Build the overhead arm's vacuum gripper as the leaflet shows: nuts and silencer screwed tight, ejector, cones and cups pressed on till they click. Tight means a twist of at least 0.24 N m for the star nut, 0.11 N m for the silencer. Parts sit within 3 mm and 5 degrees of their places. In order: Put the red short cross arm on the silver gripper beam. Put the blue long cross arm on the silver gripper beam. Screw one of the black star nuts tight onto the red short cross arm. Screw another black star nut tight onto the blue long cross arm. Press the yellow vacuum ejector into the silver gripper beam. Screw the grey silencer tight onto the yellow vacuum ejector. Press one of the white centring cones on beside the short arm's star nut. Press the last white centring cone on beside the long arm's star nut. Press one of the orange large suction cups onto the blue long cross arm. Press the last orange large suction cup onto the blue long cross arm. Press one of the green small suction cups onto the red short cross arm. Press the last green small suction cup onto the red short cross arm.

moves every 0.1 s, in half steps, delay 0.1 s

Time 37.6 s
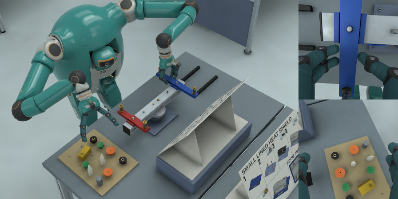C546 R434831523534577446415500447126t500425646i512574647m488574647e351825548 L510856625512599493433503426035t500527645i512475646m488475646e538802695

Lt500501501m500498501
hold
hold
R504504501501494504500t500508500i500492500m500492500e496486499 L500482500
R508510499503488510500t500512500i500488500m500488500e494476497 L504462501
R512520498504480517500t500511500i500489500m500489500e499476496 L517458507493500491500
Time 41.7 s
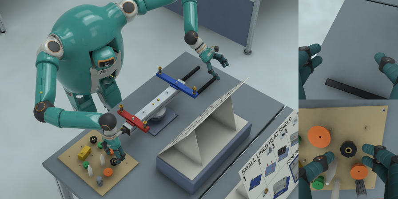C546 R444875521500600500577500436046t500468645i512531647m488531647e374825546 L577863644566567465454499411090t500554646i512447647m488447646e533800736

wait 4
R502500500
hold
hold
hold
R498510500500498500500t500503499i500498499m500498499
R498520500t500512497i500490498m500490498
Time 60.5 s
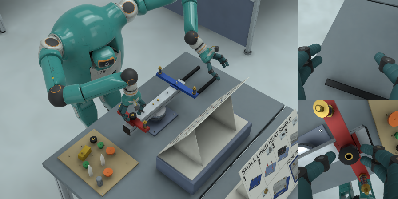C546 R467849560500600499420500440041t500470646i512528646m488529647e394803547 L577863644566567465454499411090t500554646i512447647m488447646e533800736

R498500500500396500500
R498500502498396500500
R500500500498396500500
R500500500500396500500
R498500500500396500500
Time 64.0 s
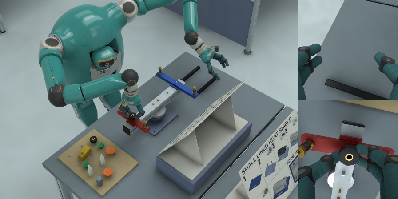C546 R467850559500600500423500564023t500480645i512520646m488520646e394803547 L577863644566567465454499411090t500554646i512447647m488447646e533800736

R498500502500604500500
R498498502500604500500
R498498502500602500500
R498500502500602500500e494490499
R498500502500604498500
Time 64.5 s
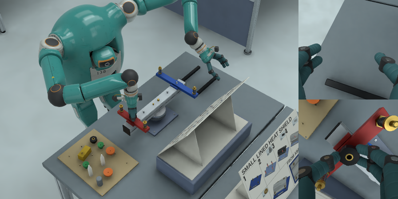C546 R466850559500600500511500599023t500480645i512520646m488520646e394802547 L577863644566567465454499411090t500554646i512447647m488447646e533800736

R498498502500604500500
R498498502500602500500
R499500504500594500500
R500498502500560500500
R500498502
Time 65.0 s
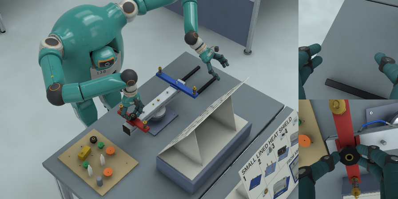C546 R466850559500600500581500558023t500480645i512520646m488520646e393801547 L577863644566567465454499411090t500554646i512447647m488447646e533800736

hold
R500498502500500500500
hold
Rt500528486i500477490m500476490
R500498502500506500500t500510497i500492498m500492498
R500498502500510500500t500499500i500501500m500501500
R500500502500498500500t500498500i500502500m500502500
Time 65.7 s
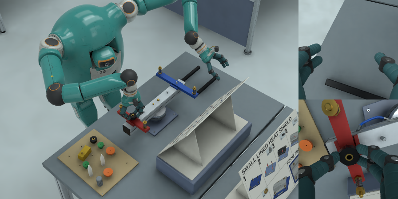C546 R466850560500600500585500553026t500478645i512521646m488521647e393800547 L577863644566567465454499411090t500554646i512447647m488447646e533800736

R500500502500476502500t500497500i500503500m500503500
R500500500500440502500t500497500i500504500m500504500
R500500498500410500500t500494500i500506500m500507500
R500500498500398500500t500494500m500505500
R502500500498396500500t500496500
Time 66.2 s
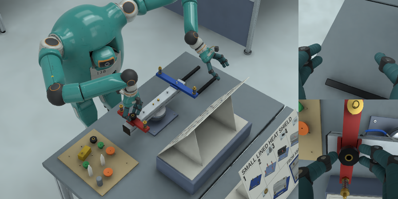C546 R466850559500600500538500592039t500472645i512527646m488528647e393801547 L577863644566567465454499411090t500554646i512447647m488447646e533800736

R502500500498396500500t500499500
R502500500500396500500
R502500500500396500500
R500500500500394500500
R500500500500394500500
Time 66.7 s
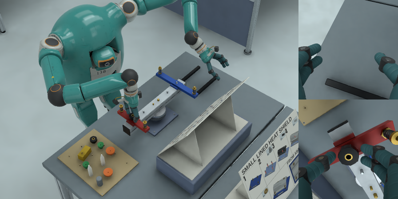C546 R466850560500600500443500582041t500470645i512528646m488529647e394802547 L577863644566567465454499411090t500554646i512447647m488447646e533800736

R500500500500396500500
R500500502500396500500
R500500502498396500500
R500500502498394500500
R500500500500394500500
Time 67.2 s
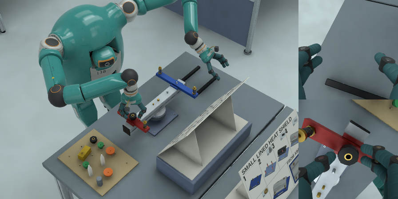C546 R466850560500600499400500496041t500470645i512528646m488529647e394803547 L577863644566567465454499411090t500554646i512447647m488447646e533800736

R500500500500396500500
R500500500500396500500
R500498502500394500500
R500498502500394500500
R500500500500396500500
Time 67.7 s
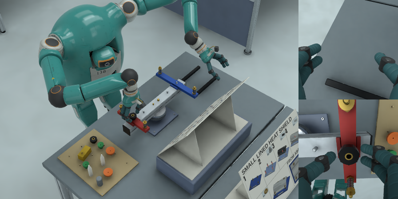C546 R466849560500600500450500414041t500470645i512528646m488529647e394804547 L577863644566567465454499411090t500554646i512447647m488447646e533800736

R500500500500396500500
R498500500500396500500
R498500500498396500500
R498500500498394500500
R498500500500394500500
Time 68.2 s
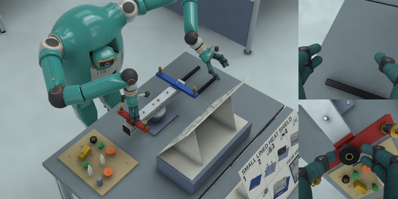C546 R466849560500600499545499411041t500470645i512528646m488529647e394805547 L577863644566567465454499411090t500554646i512447647m488447646e533800736

R500500500500396500500
R500500498500398500500t500504500i500496500m500495500
R500500498500406500500t500511500i500488500m500487500
R498500500500420500500t500511500
R500500500500446500500t500512500i500488500m500488500
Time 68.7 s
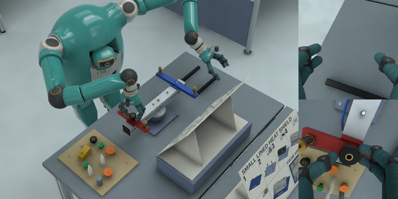C546 R466849560500600500598499480027t500477646i512522647m488522648e394805547 L577863644566567465454499411090t500554646i512447647m488447646e533800736

R500500500500474502500t500505498i500496498m500494498
R500502500500500502500t500520490i500485493m500483492
R500502502500524500500t500533480i500474487m500473486
R500500502500558500500t500536478i500472486m500470485
R500500502500588500500t500536479i500471487m500469486
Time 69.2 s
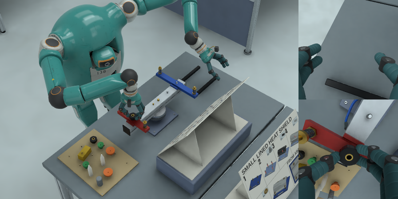C546 R466850560500600500595500470023t500480644i512520646m488520646e394805547 L577863644566567465454500411090t500554646i512447647m488447646e533801736

R500498502500602500500e498490500
R500498502500602500500
R500498500500602500500t500535480
R500498500502604500500
R500498500502604500500
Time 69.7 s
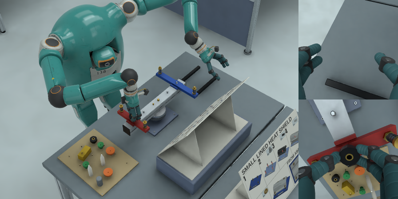C546 R466850560500600500529500404023t500480644i512520646m488520646e394804547 L577863644566567465454499411090t500554646i512447647m488447646e533800736

R500498500500602500500
R500498500500604500500
R500498500500604500500
R500498500500602500500
R500500500500602498500
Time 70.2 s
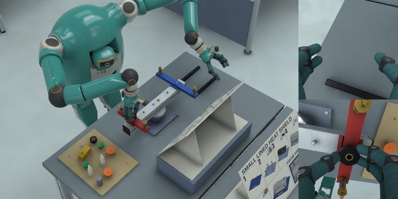C546 R467850560500600499436499423023t500480644i512520646m488520646e394804547 L577863644566567465454499411090t500554646i512447647m488447646e533800736

R500500500500604498500
R498498500502604500500
R498498500502604500500
R498500500500602500500
R498500500500602500500
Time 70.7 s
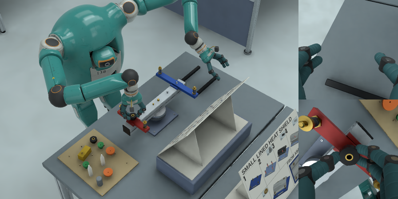C546 R467850560500600499401500510023t500479644i512520646m488520646e394803547 L577863644566567465454499411090t500554646i512447647m488447646e533800736

R498498500500604498500
R498498500500604498500
R498500500500602500500
R498500500500602500500
R498500502500604500500
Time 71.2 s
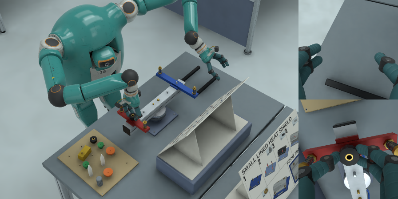C546 R467850559500600499453500588023t500480644i512520646m488520646e394803547 L577863644566567465454499411090t500554646i512447647m488447646e533800736

R498500502500604500500e496490499
R498500502500602500500
R498498502500602498500
R498498502500604498500
R498500502500604500500
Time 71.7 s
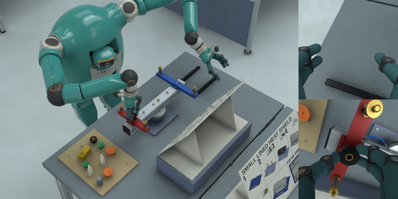C546 R466850559500600500548500588023t500480644i512520646m488520646e393801547 L577863644566567465454499411090t500554646i512447647m488447646e533801736

R498500502500596502500
R500500502500560500500
hold
hold
hold
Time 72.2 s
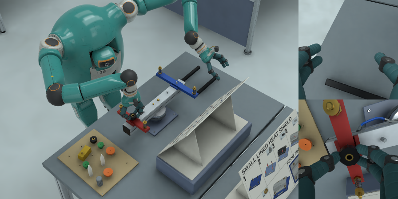C546 R466850559500600500582500557023t500480644i512520646m488520646e393801547 L577863644566567465454499411090t500554646i512447647m488447646e533800736

R500498502500506502500t500519492i500484495m500484494
R500498502500510502500t500501500i500499500m500499500
R500500502500498500500t500499500i500501500m500501500
R500500500500478500500t500498500i500503500m500503500
R500500500500442500500t500498500i500504500m500503500
R500500500498410500500t500495500i500506500m500507500
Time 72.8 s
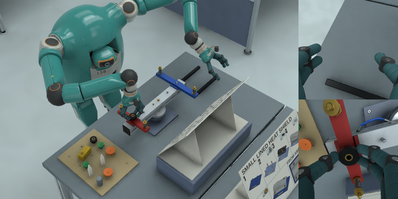C546 R466850560500600500576500565029t500476645i512523646m488523647e393801547 L577863644566567465454499411090t500554646i512447647m488447646e533800736

R500500500498398500500t500493500
R502500498500396500500t500495500m500504500
R502500498500396500500t500498500
R502500500500396500500i500501500
R500500502500394500500
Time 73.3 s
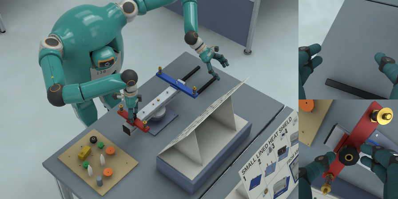C546 R466850559500600500489500599041t500470645i512528646m488528647e394802547 L577863644566567465454499411090t500554646i512447647m488447646e533800736

R500500500498394500500
R500500500498396500500
R502500502500396500500
R502500500500396500500
R500500500498396500500
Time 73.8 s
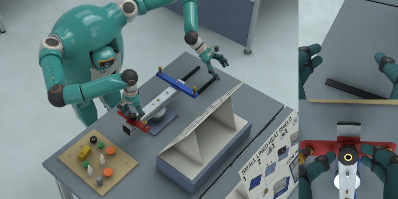C546 R467850560500600500410500544041t500470645i512528646m488528647e394803547 L577863644566567465454499411090t500554646i512447647m488447646e533800736

R500500500498394500500
R500500502500394500500
R500500502500396500500
R500500500500396500500
R498500500498396500500
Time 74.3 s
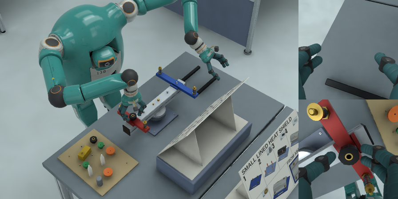C546 R467850560500600500414500449041t500470645i512528646m488528647e394804547 L577863644566567465454499411090t500554646i512447647m488447646e533800736

R498500502498396500500
R500498502500396500500
R500498500500394500500
R500500500500394500500
R498500500500396500500
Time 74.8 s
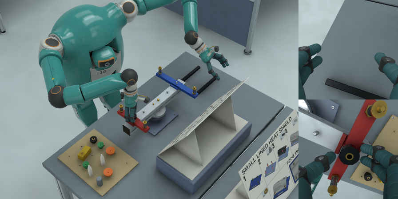C546 R466850560500600500497500400041t500470645i512528646m488528647e394805547 L577863644566567465454499411090t500554646i512447647m488447646e533800736

R498500500500396500500
R498500500498394500500
R500502498498394500500
R500502498500398502500t500503500i500496500m500495499
R500500500500406502500t500511500i500488500m500487499
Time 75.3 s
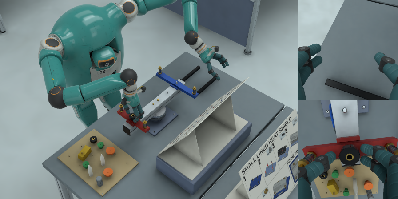C546 R466850560500600499582499443041t500470645i512528646m488528647e394805547 L577863644566567465454499411090t500554646i512447647m488447646e533800736

R500498500500420500500t500511500m500488500
R498500500500448500500t500511500i500488500m500489500
R498500500500476500500t500505498i500496498m500496498
R498502500500500500500t500520491i500485493m500484493
R500502500500524500500t500532481i500474487m500473487
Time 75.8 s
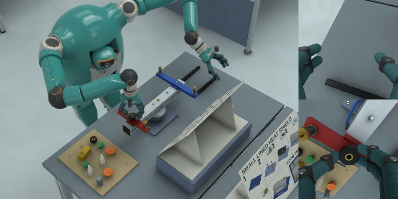C546 R466850560500600500600500491026t500478646i512521647m488521647e394806547 L577863644566567465454499411090t500554646i512447647m488447646e533800736

R500500500500558500500t500535479i500471486m500470486
R500500502500588500500t500536479i500470486m500469485
R500498502500600500500t500535480m500469486e500490500
R502498500502602500500
R502498500502602500500
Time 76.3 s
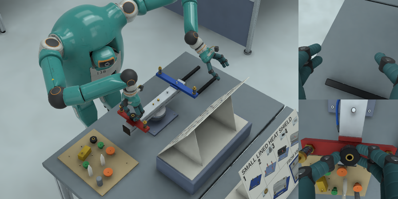C546 R466850560500600499571500429023t500480644i512520646m488520646e394805547 L577863644566567465454499411090t500554646i512447647m488447646e533801736

R500498500500602500500
R500498500500602500500
R500498500500602500500
R500498500500602500500
R500498498502602500500
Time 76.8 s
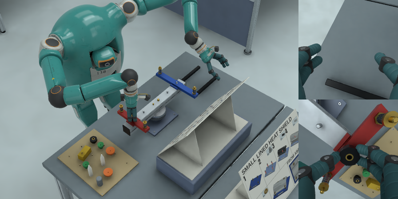C546 R466850560500600499481499402023t500480644i512520646m488520646e394804547 L577863644566567465454499411090t500554646i512447647m488447646e533800736

R500500498502602498500
R500500500500604500500
R498498500500604500500
R498498498502602500500
R498500500502602500500
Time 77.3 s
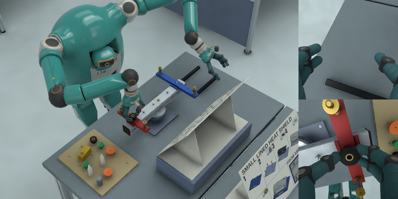C546 R467850560500600499408500461023t500480644i512520646m488520646e394804547 L577863644566567465454499411090t500554646i512447647m488447646e533800736

R498500500500602500500
R498500500500602500500
R498500500500602498500
R498500500500602498500
R498500500500602500500
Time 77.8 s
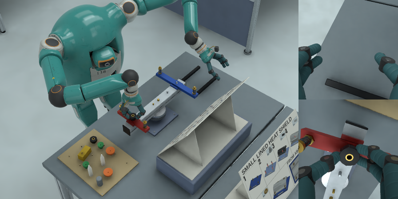C546 R467850559500600499416500554023t500480644i512520646m488520646e394803547 L577863644566567465454499411090t500554646i512447647m488447646e533800736

R498498502500604500500
R498500502500600500500e496490499
R498500502500588500500
R498500502500576500500
R498500502500564498500
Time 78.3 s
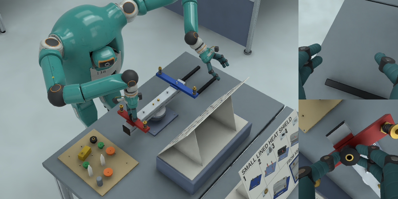C546 R466850559500600499490500599023t500480644i512520646m488520646e394802547 L577863644566567465454499411090t500554646i512447647m488447646e533801736

R498498502500550498500
R500498502500530500500
hold
hold
R502500500500514500500i500473487m500468484
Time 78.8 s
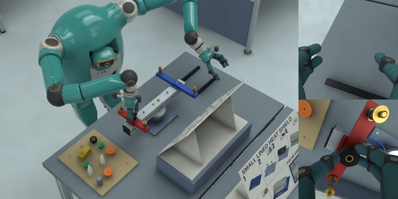C546 R466850559500600500520500598022t500480644i512518646m488521646e393802547 L577863644566567465454499411090t500554646i512447647m488447646e533801736

R502500500500526500500
R504500501500528500500
R504498501500524500500
R506498499498514498500i500475488m500466484
R508498499498506498500
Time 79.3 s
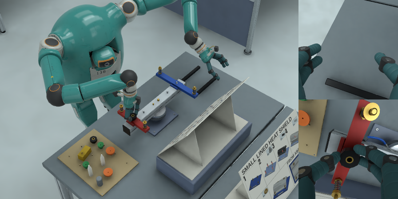C546 R465850560499600500538500593021t500480644i512515645m488522646e393802547 L577863644566567465454500411090t500554646i512447647m488447646e533801736

Ri500477490
R508498497
R508498497500502500500
R508498497500514500500
R508498497498526498500
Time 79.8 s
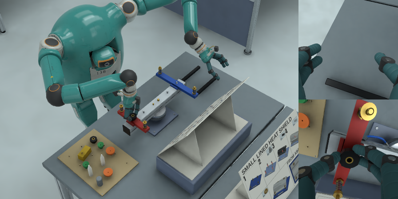C546 R465850560499600500541500591021t500480644i512515646m488522646e393802547 L577863644566567465454499411090t500554646i512447647m488447646e533801736

R508498497498526498500
R509498495498522498500
R511498495498516500500i500481490m500465483
hold
hold
